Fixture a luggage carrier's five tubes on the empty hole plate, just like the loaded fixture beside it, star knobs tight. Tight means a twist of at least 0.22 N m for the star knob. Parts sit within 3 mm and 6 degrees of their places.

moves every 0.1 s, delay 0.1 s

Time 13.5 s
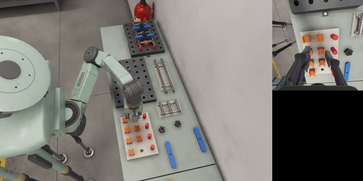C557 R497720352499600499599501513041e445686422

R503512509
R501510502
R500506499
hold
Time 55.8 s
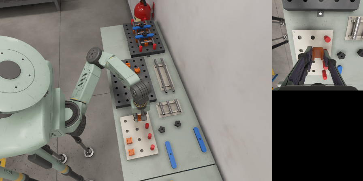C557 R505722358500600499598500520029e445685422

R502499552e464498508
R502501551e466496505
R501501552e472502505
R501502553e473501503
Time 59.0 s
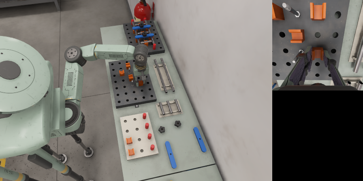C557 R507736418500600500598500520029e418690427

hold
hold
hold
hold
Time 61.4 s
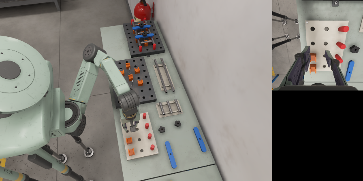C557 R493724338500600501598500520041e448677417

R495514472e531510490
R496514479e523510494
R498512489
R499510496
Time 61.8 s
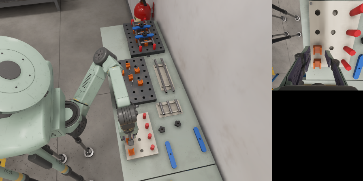C557 R491730327500600501598500520041e461679412

R500507500
hold
hold
hold
R501505500
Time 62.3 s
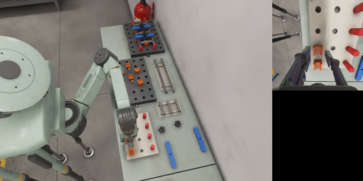C557 R491732327500600500598500520041e462680412

R501511500
R500513500
R500512501
R500509500
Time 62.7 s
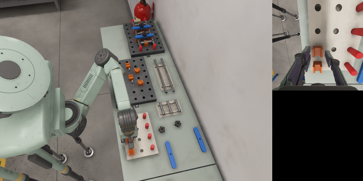C557 R491736327500600500598500520041e463681412

R500505500
hold
hold
R500500500500500500460
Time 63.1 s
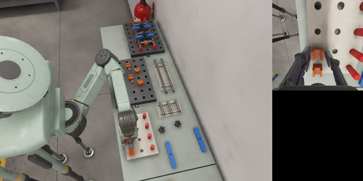C557 R491739327500600500598500520041e463682413

hold
hold
hold
hold
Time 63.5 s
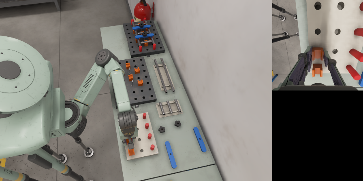C557 R491739327500600500598500520030e463682413

hold
hold
hold
R500494500
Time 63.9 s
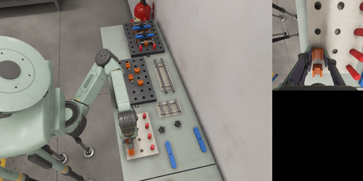C557 R491739327500600500598500520029e463682413

R500487500
R500480501
R500475504
R499475515
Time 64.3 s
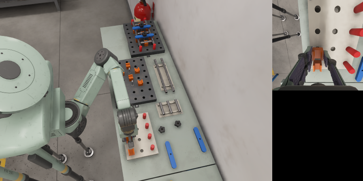C557 R491730327500600500598500520029e461680413

R497479527
R496484540
R495488547e462517522
R494492552e450509519
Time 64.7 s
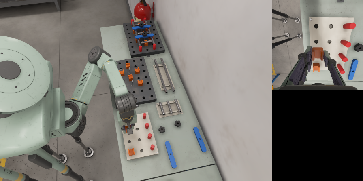C557 R490723341500600499598500520029e452683418

R494495552e443499513
R494497552e442497508
R495499551e445497504
R495501551e452502502
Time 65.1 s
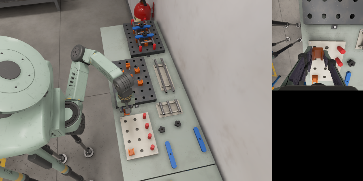C557 R487721363500600499598500520029e429686425

R495502552e455500498
R495503551e461501497
R495503552e463498494
R495505551e470502495
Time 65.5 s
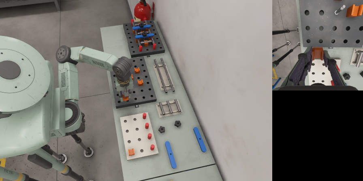C557 R485722389500600499598501520029e405686424

R495506548e475501495
R496508542e479495493
R497508535e486499496
R498509526
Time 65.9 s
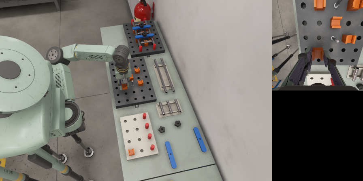C557 R483725406499600499598501520029e397686422

R499511519
R500511509
R500509503
R500505500
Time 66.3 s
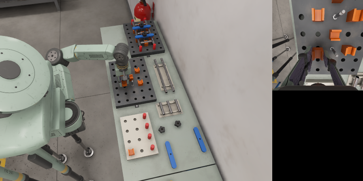C557 R482730413500600500598500520029e395689423

hold
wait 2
R501501500
R501503500
R500504500
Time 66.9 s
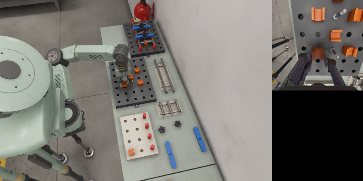C557 R482731413500600500598500520029e395690423

R500505500
R500506501
R500506500
R500505500
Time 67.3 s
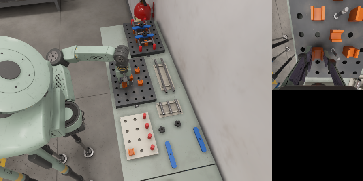C557 R482733413500600500598500520029e395691423

R500505500
R500505500
R500504500
hold
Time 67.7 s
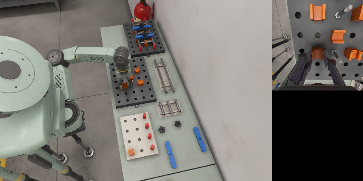C557 R482736413500600500598500520029e394692423

hold
R500501500500500500512
hold
hold
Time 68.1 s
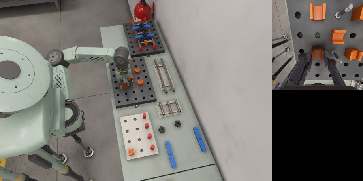C557 R482736413500600500598500520031e394692423

hold
hold
hold
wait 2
R500494500
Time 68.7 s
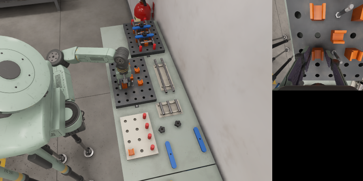C557 R482736413500600500598500520041e394692423

R500486498
R501479490
R502475480
R504477466
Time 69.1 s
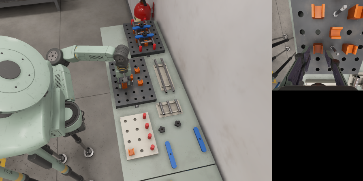C557 R483727408500600500598500520041e396688422

R506483454e513479496
R506489447e517478495
R506492445e521481497
R506496446e530495504
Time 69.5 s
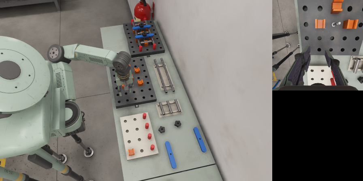C557 R485722390500600501598500520041e401680421

R506498444e541504508
R507500446e544501505
R507501445e542489497
R506502445e545489494
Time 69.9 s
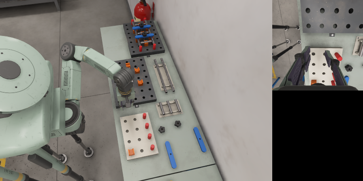C557 R488721366500600501598500520041e417678422

R506503444e558501495
R507505445e563506492
R507507447e562505485
R507507445e565505479
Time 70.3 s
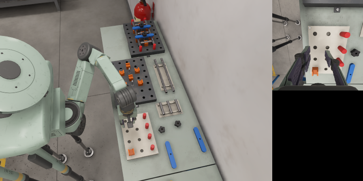C557 R490723342500600501598500520041e441676419

R507508446e561504474
R506509453e554508473
R504510462e542508476
R503510470e529504480
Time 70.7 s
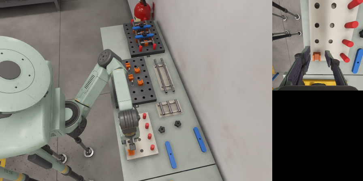C557 R493726320500600501598500520041e467678407

R503510478e522507485
R502511488e517514493
R501511497e510515499
R500507500e505510501
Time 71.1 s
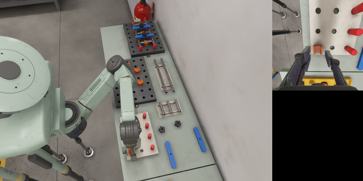C557 R494731312500600500598500520041e478681400

hold
hold
hold
R500506500
R500511500
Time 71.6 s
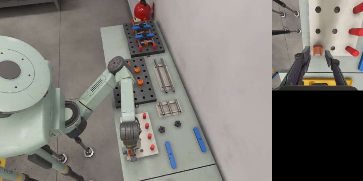C557 R494732312500600500598500520041e480683401

R501513500
R501513500
R500509500
R500505500
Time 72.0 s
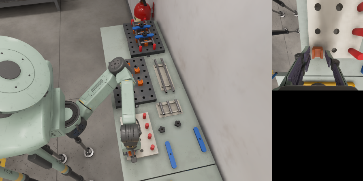C557 R494738312500600500598500520041e480686401

R500502500
hold
R500500500500500500460
hold
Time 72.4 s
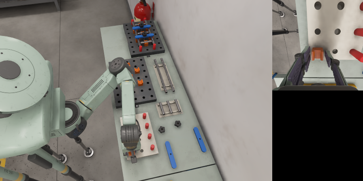C557 R494739312500600500598500520041e480686401

hold
hold
hold
hold
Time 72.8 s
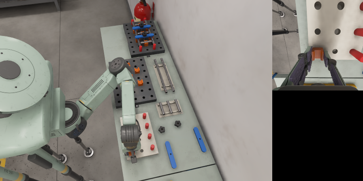C557 R494739312500600500598500520029e480686401

hold
hold
R500494500
R500486500
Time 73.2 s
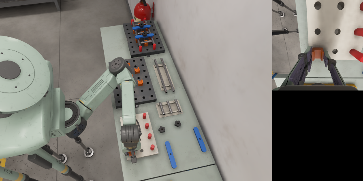C557 R494739312500600500598500520029e480686401

R500479501
R500474505500502500500
R500475517500509500500
R501479531500516500500
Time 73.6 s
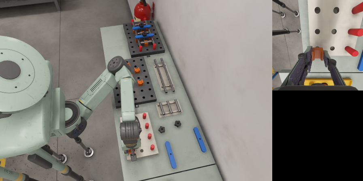C557 R494730313500600500598500519029e479683401

R502485543500521500500e470510528
R502489550501525500500e459505531
R501493553501527500500e451501530
R502496553501527500500e448499526
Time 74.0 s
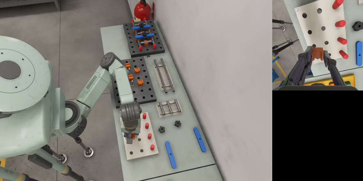C557 R495722333501600499599499483029e461688416

R502498554501527500500e446498522
R501499554501527500500e447498517
R502500554501527500500e449496512
R502501553501527500500e453496508
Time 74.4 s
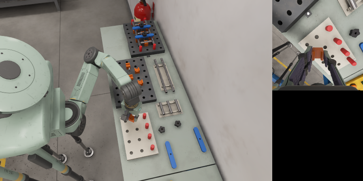C557 R495722354500600499586500449029e443688423

R502502553501527500500e456495504
R502504554501528500500e462499503
R502505553501527499500e468503502
R502507552501526499500e471503501
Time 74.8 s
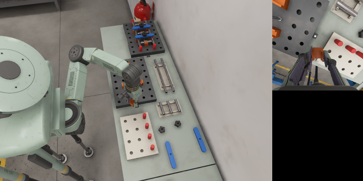C557 R496723377500600499558500419029e424687426

R502507544501523500500e480502500
R502508537501520500500e488505501
R502509529501514500500e490502500
R501510520501507500500e490496498
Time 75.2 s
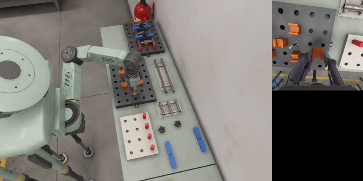C557 R497726397500600499526500404029e414689426

R501511511501503500500e494496498
R501510503
R500506500
hold
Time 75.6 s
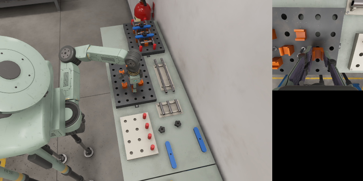C557 R497731403500600500520500402029e412689426

hold
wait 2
R501501500
R501503500
R500504500
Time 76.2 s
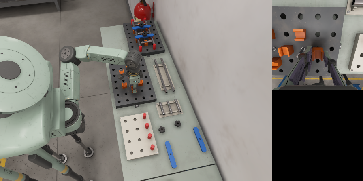C557 R497731403500600500520500402029e412689426

R500505500
R500505500
R500506500
R500506500
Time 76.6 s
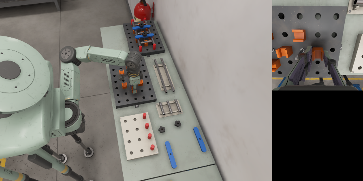C557 R497733403500600500520500402029e412690426

R500505500
R500505500
R500504500
hold
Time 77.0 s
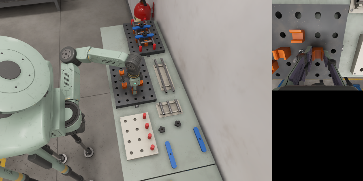C557 R497736403500600500520500402029e412691427

hold
R500501500499500500512
hold
hold
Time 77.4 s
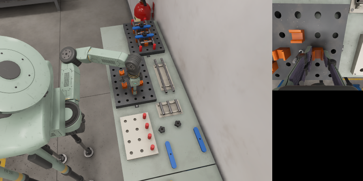C557 R497736403500600500520500402031e412691427

hold
hold
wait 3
R500494500
R500486500
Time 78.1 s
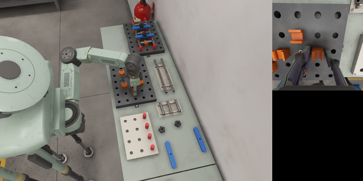C557 R497736403500600499520500402041e411691427

R501475498
R502468493
R506468482
R511473470500500500492e520476492
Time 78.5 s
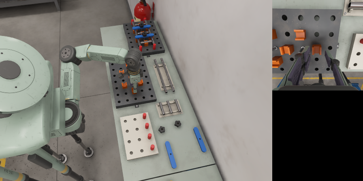C557 R498726402500600500520500402041e413687425

R515483459e525477492
R517492452e530482492
R518501450e533486492
R517508452e537497495
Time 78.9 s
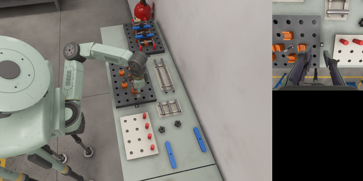C557 R504718385500600500520500402033e424678422

R515513457e539509499
R512515465
R509516473
R506515483
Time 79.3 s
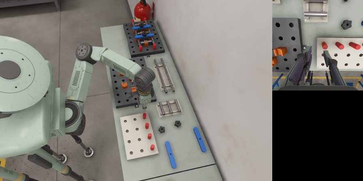C557 R510723365500600500520500402033e441678420

R504514491
R501511497
R500506500
hold
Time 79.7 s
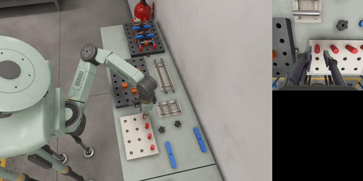C557 R512729361500600500520500402033e444679420

hold
hold
R500506500
R500513500
